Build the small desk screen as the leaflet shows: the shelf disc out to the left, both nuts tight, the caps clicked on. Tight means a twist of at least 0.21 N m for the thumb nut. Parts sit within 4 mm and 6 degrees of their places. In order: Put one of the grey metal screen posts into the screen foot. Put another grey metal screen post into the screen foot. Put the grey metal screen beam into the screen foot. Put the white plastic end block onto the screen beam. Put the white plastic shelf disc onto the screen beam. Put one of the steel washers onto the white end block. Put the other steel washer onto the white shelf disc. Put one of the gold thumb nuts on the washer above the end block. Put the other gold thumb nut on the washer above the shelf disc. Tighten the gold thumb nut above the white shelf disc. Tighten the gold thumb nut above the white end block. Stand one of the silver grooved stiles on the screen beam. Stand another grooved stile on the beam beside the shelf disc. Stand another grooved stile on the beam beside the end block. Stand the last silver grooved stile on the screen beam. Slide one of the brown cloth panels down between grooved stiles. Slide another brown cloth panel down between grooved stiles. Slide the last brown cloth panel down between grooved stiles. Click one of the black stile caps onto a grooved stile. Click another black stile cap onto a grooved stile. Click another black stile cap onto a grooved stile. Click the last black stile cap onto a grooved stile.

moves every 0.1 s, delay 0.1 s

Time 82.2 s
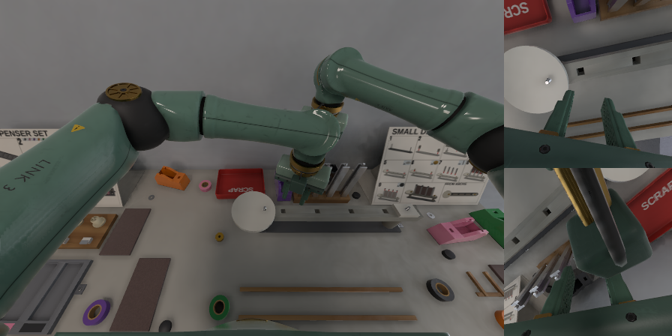C547 R544585345500600500410500543036e598540298 L529599314500600500590500457037e457533306 E500547

B512464500
B508478500
hold
hold
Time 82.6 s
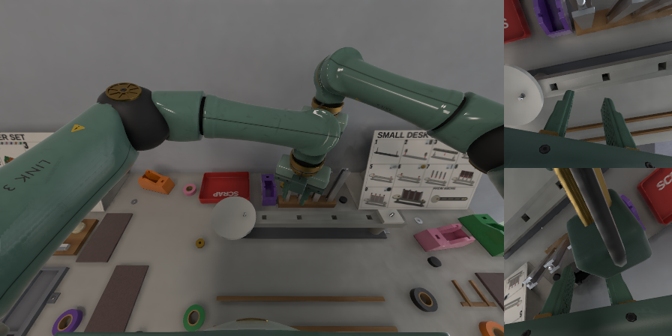C547 R544585345500600500410500543036e597540298 L528599314499600500590500457037e457533306 E500547

hold
hold
hold
L500500500
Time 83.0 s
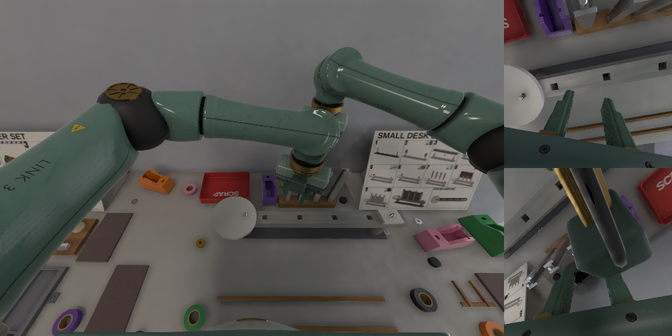C547 R544584345500600500410500543036e598540298 L529599314500600500590500457037e458533306 E500547

hold
hold
hold
R513493497500508500500 L486501502500501500500
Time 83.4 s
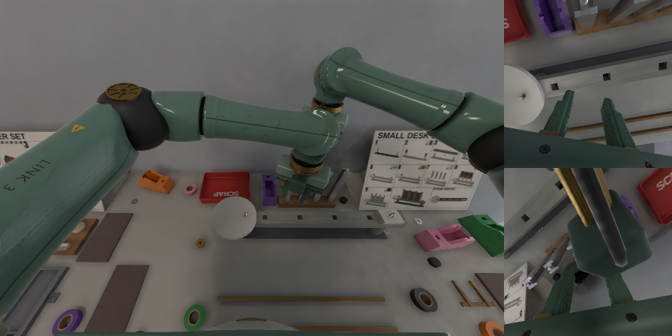C547 R544584345500600500410500543036e599540298 L529599315500600500590500457037e458533307 E500547

R527488494500517500500 L470503505500502500500
R543491490500525500500 L454506508500503500500
R553500487500531500500 L446510510500504500500
R559510486500534500500 L441512511500504500500
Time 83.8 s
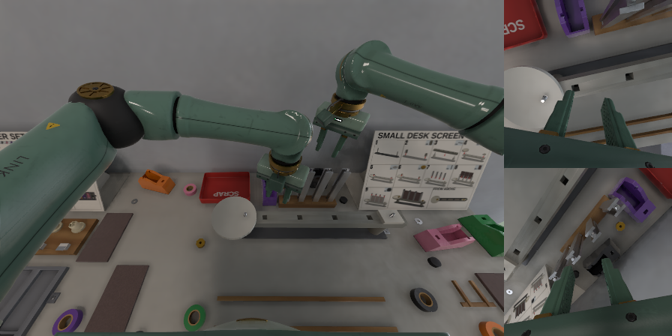C547 R554581343500600501421500561036e606537294 L518600317500600500589500455037e447533308 E500547

R560516487499534500500 L439513511499504501500
R559520487499534500500 L439513510499504501500
R558523487499534499500 L439514511500504501500
R557525486500534499500 L439514511500504501500
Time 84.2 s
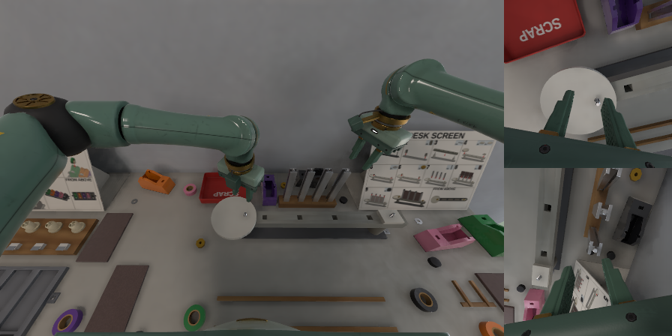C547 R579587338499600500459499591036e621539279 L493605322500600500587500450037e424537307 E500547

R556526487500534499500 L440514511500504500500
R555527487500533500500 L440514511500504500500e454515478
R555529488500533500500 L440515511500504501500
R555531488500534499500 L440515511499504501500
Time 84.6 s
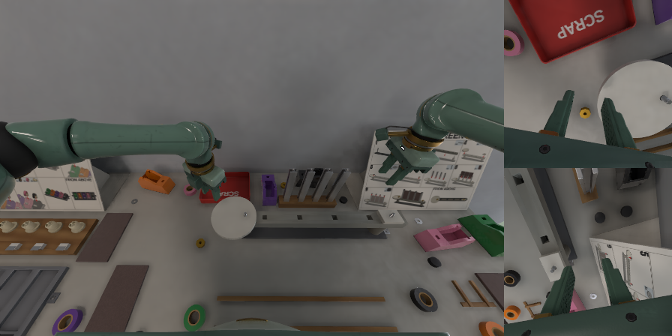C547 R605600332499600500512500599036e630542266 L465612327501600500583500444037e403542299 E500547

R554531488500534499500 L440515511500504501500
R553532488500534499500 L440515511500504501500
R553532488500534500500 L440515511500504501500
R551534488500534500500 L440515511500504500500
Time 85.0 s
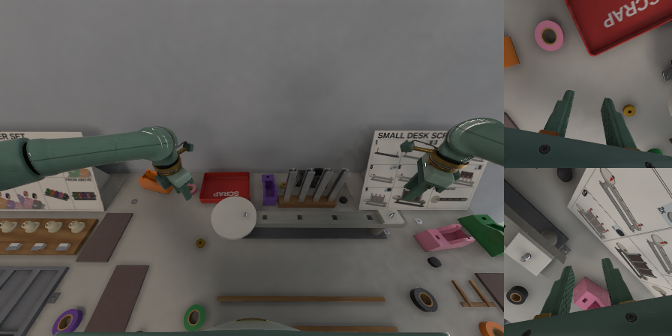C547 R628613327500600499558501581036e634545257 L441618332500600500579500439037e388546289 E500547

R551535489501533499500 L440515511500504500500
R548536489501532499500 L440516511500504501500
R544535490500531499500 L441516511500504501500
R533530493500525499500 L441516511501504500500
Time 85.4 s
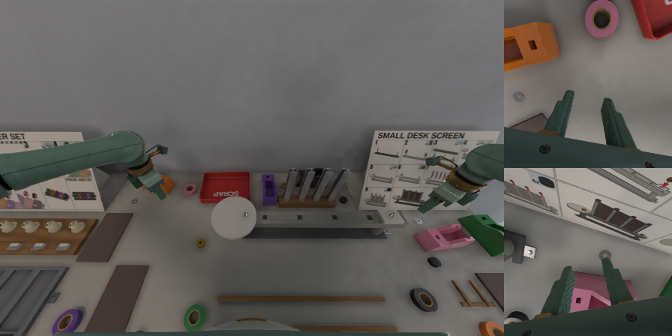C547 R648628323499600500589501545036e634548256 L416625337500600499576500435037e379550279 E500547

R521522496501517499500 L441516511501504500500
R510512498501509499500 L443517510500504501500
R503504500 L447516510500504501500
L458514509501503500500
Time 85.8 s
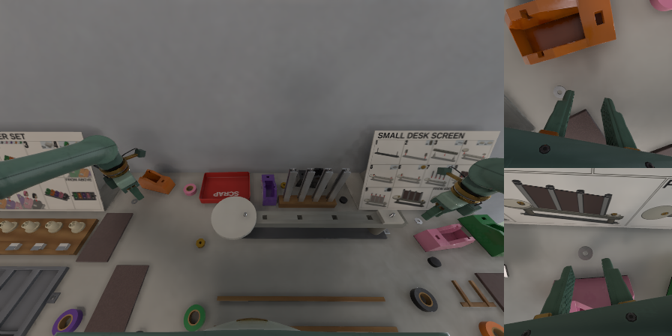C547 R657636321500600500597500525036e632553259 L392632341500600499572499430037e377553275 E500547

L471510506501502500500
L485505503
hold
hold
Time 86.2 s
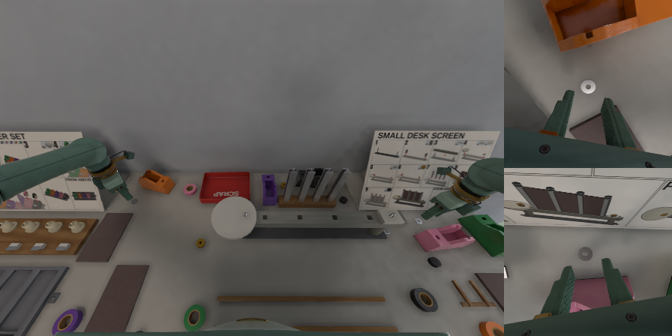C547 R656636321500600500597500525036e632553259 L381636344501600500570499429037e378556276 E500547

hold
hold
hold
L501500500
hold
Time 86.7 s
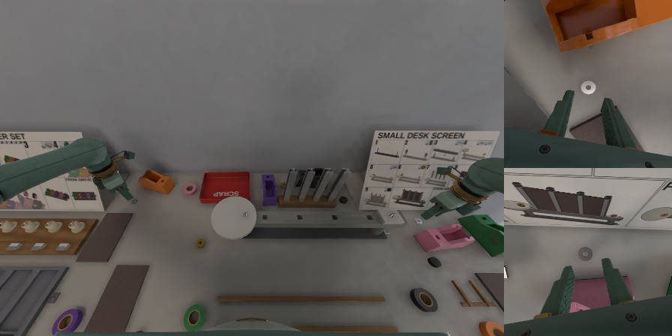C547 R656636321500600500597500525036e632553259 L381636344500600500570500429037e378556276 E500547

hold
hold
R498510500500500501500 L500510499
R497521500e494507508 L499521499
R498525500 L499525499
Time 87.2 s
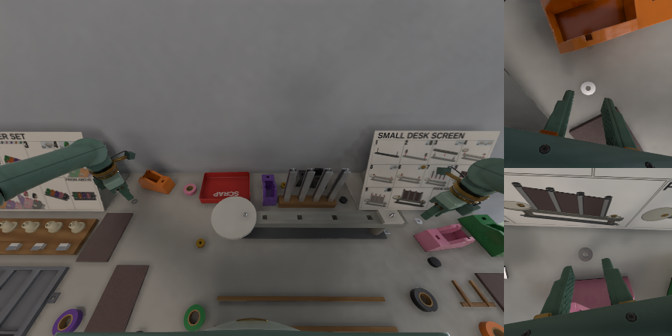C547 R656637321500600500597500525036e632553259 L381636344500600500570500429037e378556276 E500547

R500521501 L499521500
R500516499 L500515499
R500510499 L500510499
R500504499
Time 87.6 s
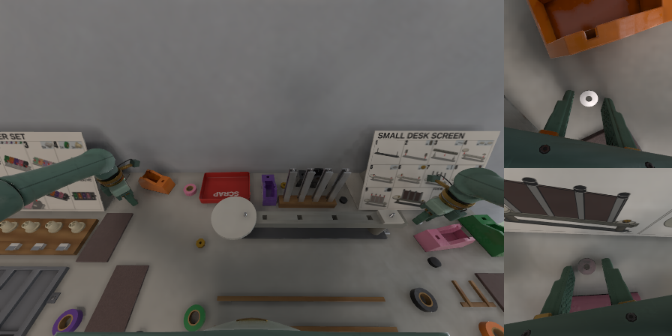C547 R656646321499600500597501525036e629558263 L381646344500600500570500429037e381561278 E500547

hold
hold
L499501499
L499503499
L499505499
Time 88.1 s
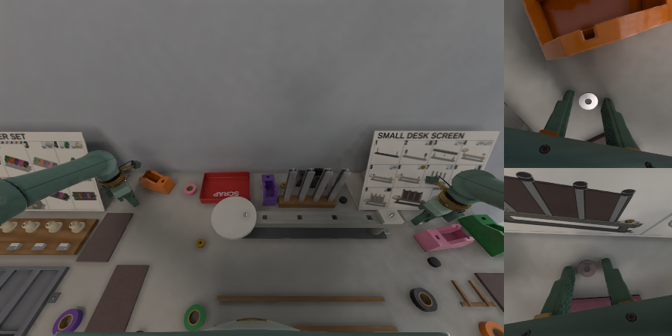C547 R656648321500600500597500525036e629558264 L381647344500600500570500429037e382562278 E500547

R500500500500500500500 L500500500
hold
hold
hold
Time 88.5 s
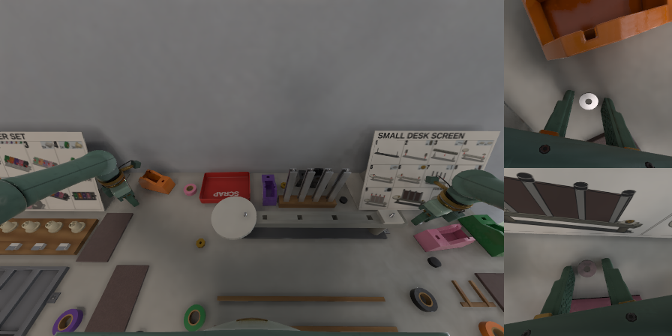C547 R656648321500600500597500525036e629558263 L381647344500600500570500429037e382562278 E500547

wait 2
R500499500
R500499500500500500496 L500500499500500500496
hold
R500499499500500500496 L500500499500500500496
hold
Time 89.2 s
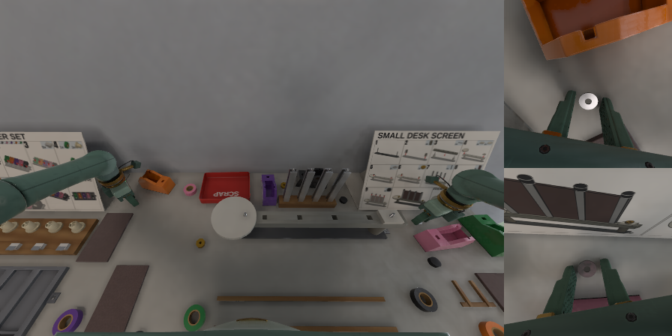C547 R656648321500600500597500525032e629558263 L381647344500600500570500429033e382562278 E500547

R500499499500500500496 L500500500500501500496
hold
R500499500500500500496 L500500500500500500496
hold
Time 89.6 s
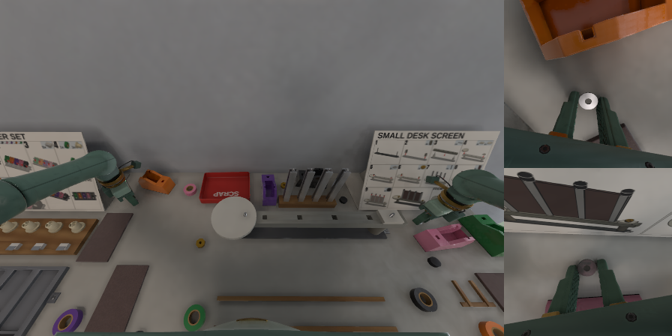C547 R656648321500600500597500525025e629558263 L381647344500600500570500428025e382562278 E500547

R500500500500500500496 L500500500500500500496
R500500500
hold
hold
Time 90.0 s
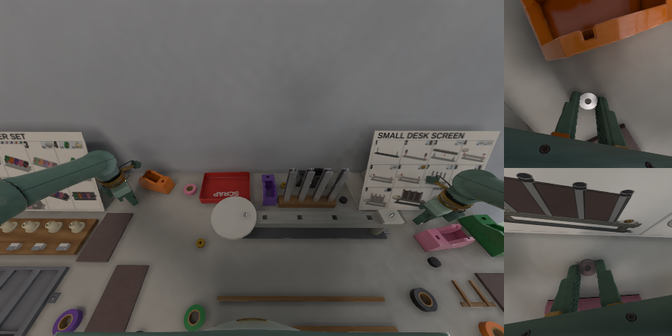C547 R656648321500600500597500525022e629558263 L381647344500600500570500428022e382562278 E500547

R498484499500497500500 L503486499500501500500
R495469499500494500500 L508472497500502500500
R486458497500489500500 L519464494500505500500
R475457496500485501500 L532466491500508500500
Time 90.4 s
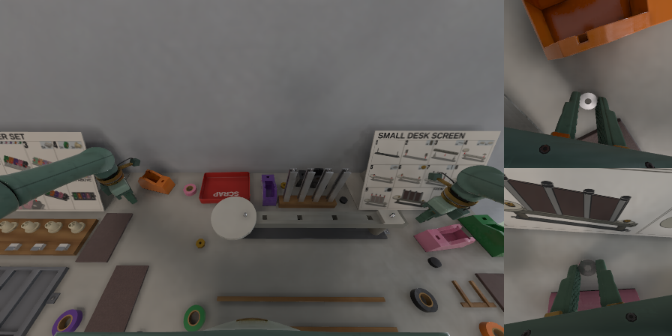C547 R655641321500600500596500529022e631554260 L382642343500600500569501427022e379559276 E500547

R465459496500482501500 L541470490499509500500
R459464496499481501500 L546475489499509499500
R454468495499481501500 L549479488499510499500
R451472494499481501500 L550482487500510500500
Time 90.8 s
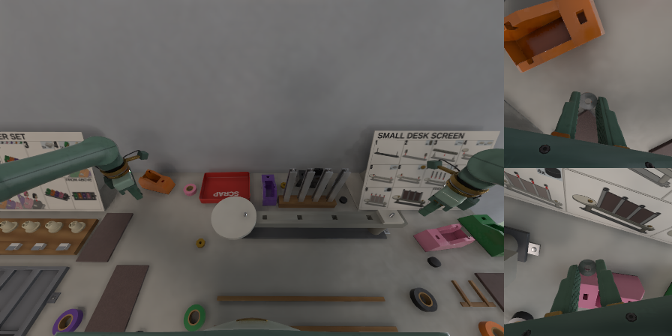C547 R642625320500600501586499551022e636547251 L398629339499600500560501420022e376553274 E500547

R449476493499481501500 L550483487500509500500e505492509
R449479494499481501500 L551485487499509499500
R447483494500481501500 L551486488499509499500
R448488494500482501500 L551487487499509499500
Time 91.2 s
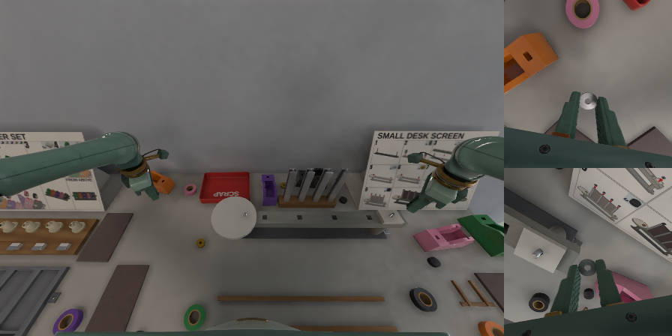C547 R622615318500600500570500572022e637544248 L418623334499600501548501413022e378551277 E500547

R456495495499485501500 L551487487500509500500
R467501496499489501500 L552488487500510500500
R482503497500494501500 L552490487500510500500
L551490487499509499500
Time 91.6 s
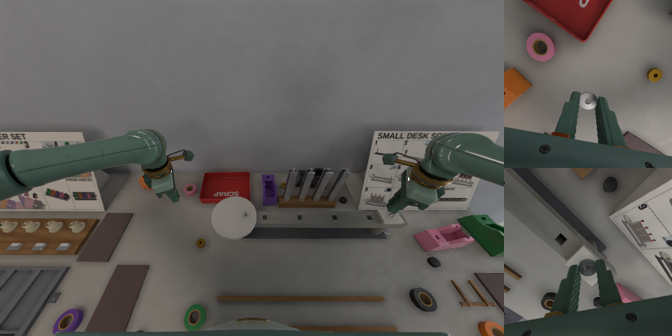C547 R604612316500600500553500585022e636545251 L439618329499600501536501407022e384550284 E500547

L551490487500509499500
R500500500 L551491487500509500500
L552493486500509500500
L552493487500509499500
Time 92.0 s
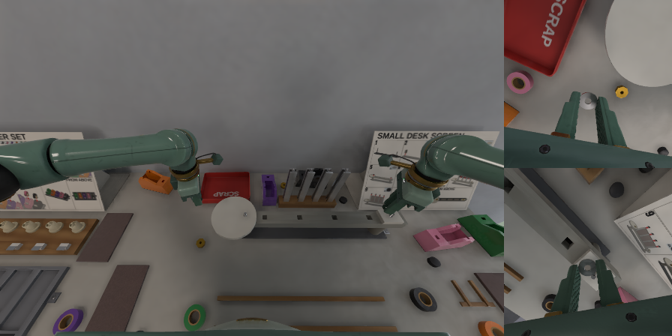C547 R602613315499600500551500586022e636545252 L461614324499600500524501403022e395549294 E500547

L552494487500509499500
L551495487500509499500
L551497486500509500500
L549499487500509500500
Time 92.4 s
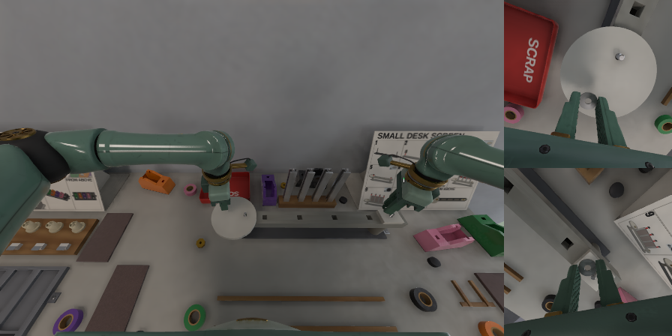C547 R602613315499600500551500586022e636545252 L482612318500600500511500401022e412548303 E500547

L540501489500508499500
L529503492500505499500
L515502496500503499500
hold
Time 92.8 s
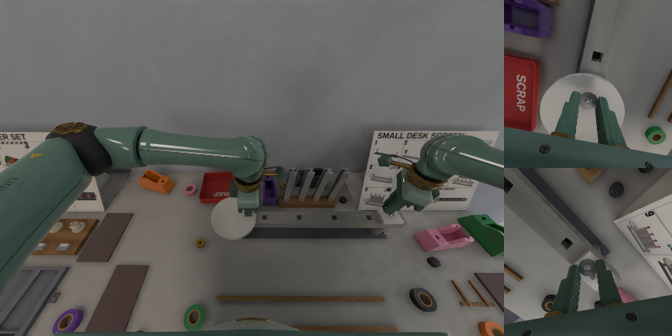C547 R602613315499600500551500586022e635545252 L499612314499600500500500400022e428549307 E500547

L500500500
hold
hold
hold
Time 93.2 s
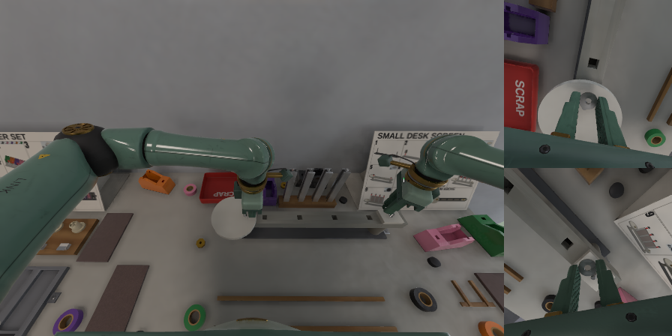C547 R602613315499600500551500586022e636545252 L500613313500600500499500400022e429549307 E500547

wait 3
R506502496 L493502499
R512504493 L487504499
R514504492 L485505499
R513503493 L488504499
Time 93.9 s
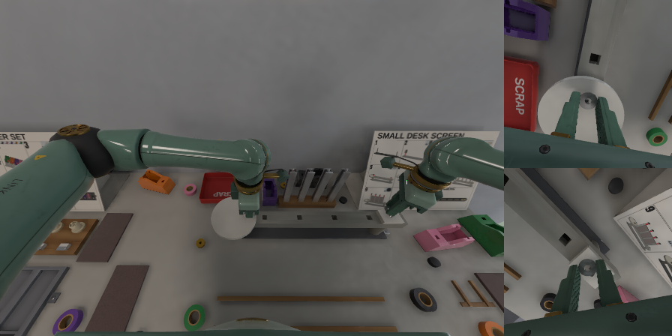C547 R605614314499600500551500586022e636545250 L498613313500600500499500400022e426550307 E500547

R508502496 L492503500
R503501498
hold
hold
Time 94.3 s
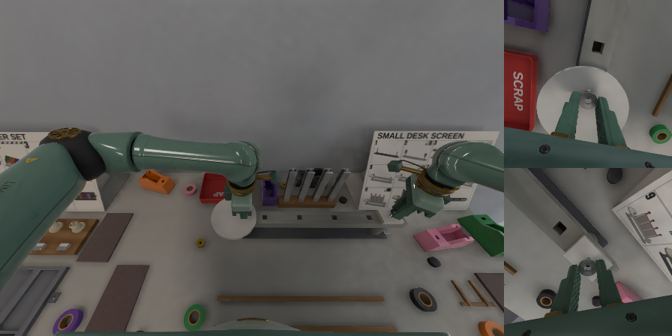C547 R608615312499600500551500586022e637544247 L494615313500600500499500400022e423551306 E500547

L501500499
R500501500 L501502499
R499504501 L502504500
R499505501 L502505500
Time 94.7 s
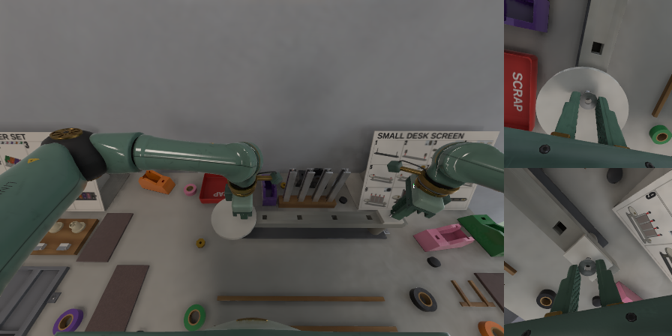C547 R608615312499600500551500586022e637544247 L495615313500600500499500400022e423551306 E500547

R500505500 L501504500
R500504499 L500504499
R499504499 L499504499
R499504500 L499504500
